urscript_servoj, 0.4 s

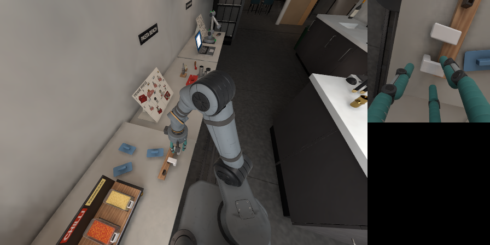R joints -24 -39 23 131 -4 27 -7, 329 324 88, 0 4 -100, -87 50 2, 58. Torso joints 792. Base. Camera 11 190 779, 59 18 -79, 29 -96 0
servoj([-0.4174, -0.6812, 0.4066, 2.2938, -0.0675, 0.4655, -0.1150])
rq_move(140)
set_torso([0.792])
set_base([0.000, 0.000, 0.0000])

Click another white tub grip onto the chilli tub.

servoj([-0.4163, -0.6827, 0.4379, 2.2964, -0.0570, 0.4255, -0.1055])
rq_move(156)
set_base([0.000, 0.000, -0.0001])
